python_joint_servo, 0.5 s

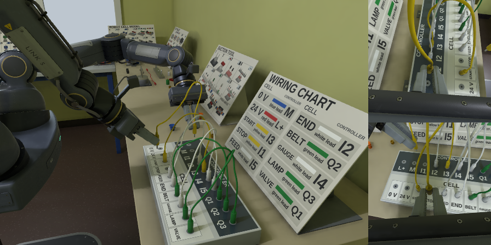R joints -9 19 -10 136 11 -18 -33, 458 -177 931, 68 16 -71, 24 -97 2, 11. L joints 11 78 65 65 -53 58 -46, 593 -103 920, 3 -65 -76, -100 -4 0, 10. Torso joints 503. Base. Camera 387 -801 1267, 22 88 -42, 97 -25 0
right.servo_j([-0.164, 0.331, -0.169, 2.369, 0.198, -0.317, -0.578])
right.gripper.move(0.011)
left.servo_j([0.184, 1.364, 1.135, 1.127, -0.925, 1.006, -0.804])
left.gripper.move(0.010)
torso.move(0.503)
base.move(0.000, 0.000, 0.000)

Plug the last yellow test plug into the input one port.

right.servo_j([-0.108, 0.380, -0.133, 2.378, 0.140, -0.375, -0.540])
right.gripper.move(0.000)
left.servo_j([0.183, 1.369, 1.132, 1.123, -0.927, 1.003, -0.807])
left.gripper.move(0.000)
